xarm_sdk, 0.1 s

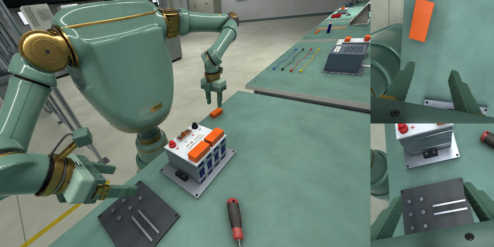R 361 -289 197, 0 62 -79, 100 0 0, 90. L 264 247 113, 0 0 -100, 100 -6 0, 51. Base. Camera 680 -335 504, -61 55 -57, 73 66 -15
right.set_servo_cartesian([361.4, -289.2, 196.6, 179.9, -38.0, 90.3])
right.set_gripper_position(697)
left.set_servo_cartesian([264.4, 246.9, 112.9, 179.9, 0.2, 86.7])
left.set_gripper_position(396)
base.move(0.0, 0.0, 0.0)

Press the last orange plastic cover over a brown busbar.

right.set_servo_cartesian([361.5, -289.3, 196.5, 179.9, -38.0, 90.3])
left.set_servo_cartesian([247.3, 277.8, 96.7, 180.1, 0.1, 85.7])
